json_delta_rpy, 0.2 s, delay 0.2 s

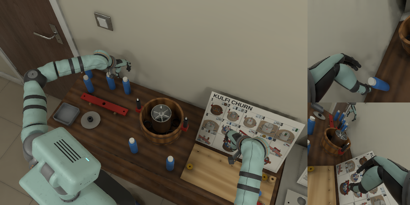R 559 -317 290, 0 0 -100, 59 81 0, 20, tips 13 16 105, 13 62 105, 6 37 62. L 610 317 212, 0 0 -100, -98 18 0, 52, tips 13 -6 105, 18 -70 105, 4 -71 105. Base. Camera 64 -359 1352, 38 33 -86, 61 -79 -4

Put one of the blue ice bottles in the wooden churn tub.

{"left": {"position": {"x": 3.5, "y": 4.0, "z": -15.5}, "rotation": {"roll": 0.0, "pitch": -0.3, "yaw": 5.5}, "grip": 0.53, "index": {"index_x": 0.0, "index_y": -1.1, "index_z": 0.4}}}
